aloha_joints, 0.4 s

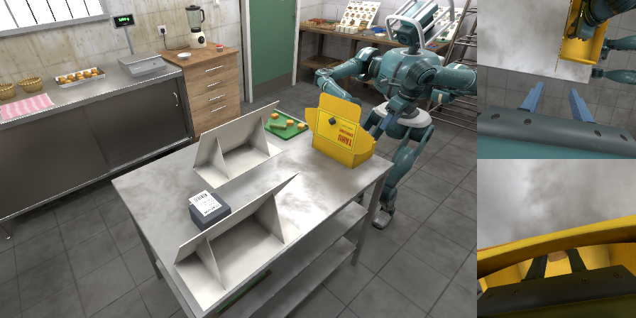R joints 89 10 -92 76 -104 83 -111, 548 1 871, 25 -1 -97, -3 -100 1, 37. L joints 116 27 -101 49 -60 99 -67, 585 211 1097, 2 -24 -97, -100 4 -3, 50. Torso joints 317. Base. Camera 1542 588 1634, -46 -65 -60, -79 61 -6
[2.022, 0.473, -1.765, 0.864, -1.056, 1.727, -1.178, 0.45, 1.552, 0.174, -1.605, 1.332, -1.814, 1.444, -1.936, 0.33, 0.317, 0.000, 0.000, 0.000]

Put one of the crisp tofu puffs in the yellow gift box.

[2.022, 0.473, -1.765, 0.864, -1.055, 1.727, -1.178, 0.45, 1.520, 0.164, -1.629, 1.300, -1.844, 1.404, -1.946, 0.42, 0.317, 0.000, 0.000, 0.000]
